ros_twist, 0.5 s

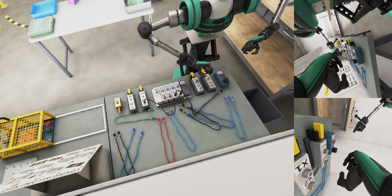R 397 -161 138, 85 22 -47, -19 98 11, 11, tips 17 29 107, 18 65 108, 6 43 74, -10 40 66, -22 39 59. L 332 171 167, 80 -43 -42, 47 88 0, 12, tips 17 -28 106, 17 -66 108, 6 -44 74, -10 -40 66, -21 -39 59. Base. Camera 876 -654 992, -46 3 -89, 25 96 -9

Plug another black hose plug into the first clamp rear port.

right_twist: {linear: {x: 0.066, y: -0.048, z: 0.012}, angular: {x: 0.39, y: 0.18, z: -0.47}}
right_gripper: {position: 0.011}
right_thumb: {thumb_x: 0.000, thumb_y: 0.000, thumb_z: 0.000}
right_index: {index_x: 0.000, index_y: 0.000, index_z: 0.000}
right_middle: {middle_x: 0.000, middle_y: 0.000, middle_z: 0.000}
right_ring: {ring_x: 0.000, ring_y: 0.000, ring_z: 0.000}
right_little: {little_x: 0.000, little_y: 0.000, little_z: 0.000}
left_twist: {linear: {x: 0.000, y: 0.000, z: 0.000}, angular: {x: 0.00, y: 0.00, z: 0.00}}
left_gripper: {position: 0.012}
left_thumb: {thumb_x: 0.000, thumb_y: 0.000, thumb_z: 0.000}
left_index: {index_x: 0.000, index_y: 0.000, index_z: 0.000}
left_middle: {middle_x: 0.000, middle_y: 0.000, middle_z: 0.000}
left_ring: {ring_x: 0.000, ring_y: 0.000, ring_z: 0.000}
left_little: {little_x: 0.000, little_y: 0.000, little_z: 0.000}
cmd_vel: {linear: {x: 0.000, y: 0.000}, angular: {z: 0.000}}
